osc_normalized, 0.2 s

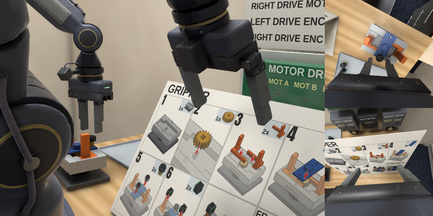R 352 -240 272, 42 0 -91, -1 -100 0, 110. L 378 233 128, -1 0 -100, -31 95 0, 38. Base. Camera -29 -571 379, 61 76 -22, 79 -62 1

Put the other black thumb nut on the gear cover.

[0.000, 0.000, 0.000, 0.000, 0.000, 0.000, -1.00, 0.008, -0.008, 0.071, 0.002, -0.002, 0.196, 0.30, 0.000, 0.000, 0.000]
